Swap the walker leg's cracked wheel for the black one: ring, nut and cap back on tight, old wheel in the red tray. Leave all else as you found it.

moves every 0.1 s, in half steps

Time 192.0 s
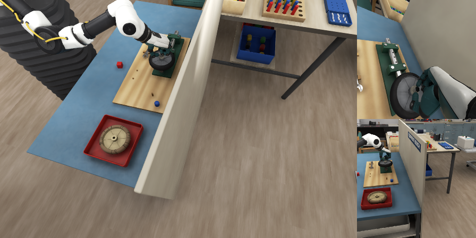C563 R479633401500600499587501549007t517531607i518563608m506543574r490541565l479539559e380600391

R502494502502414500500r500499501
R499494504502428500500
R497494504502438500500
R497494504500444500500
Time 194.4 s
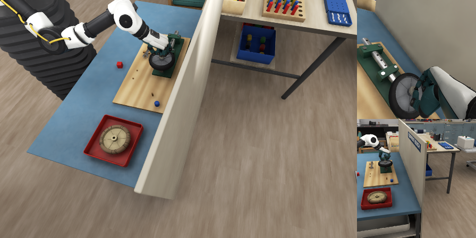C563 R479633401500600501600500499001t518535606i519559608m506543566r490540558l479540553e377606398

R493500503500612500500m500501498r500501498l500501498
R493500503498618502500
R493500503498620502500
R495500505498620502500m500501499r500502499l500501499
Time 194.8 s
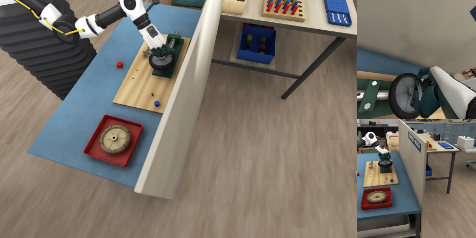C563 R478633401501600501566501425001t518535606i524558608m506544564r490541557l478541551e384607418

R495500505498616502500
R495500505498596502500
R495500503498576502500t502510495
R495500503500566502500
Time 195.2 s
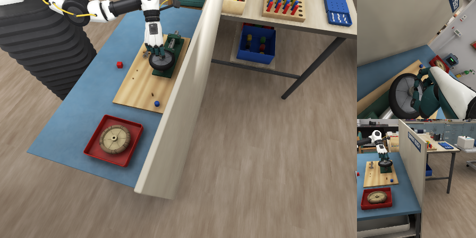C563 R478633402501600500501500400001t517534606i524557608m506545563r490543556l478542550e397594429

R495500503500558502500
R495500503500534502500
hold
hold
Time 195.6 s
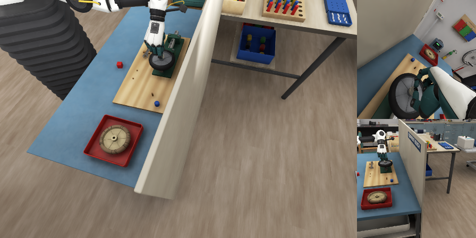C563 R478633402501600500473500404001t518534606i524557608m506545563r490543556l478542550e404583432

Rt502510496i497489492
R496500501500496500500t501505498i497493496
R495500503500488502500t500499500i502500500
R495500503500466502500t499498500i504502500
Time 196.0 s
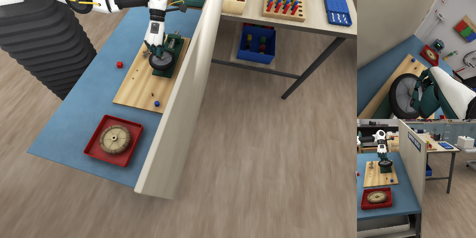C563 R478633402500600500477500403002t519534606i521557608m506545563r490543556l478542550e403585432

R496500501500442500500t499496500i503504500
R496498499500430500500
R498496500500416500500t500499500i501503500m500500501r500500501l500500501
R498496500500400500500i498502500m500499505r500500503l500499503
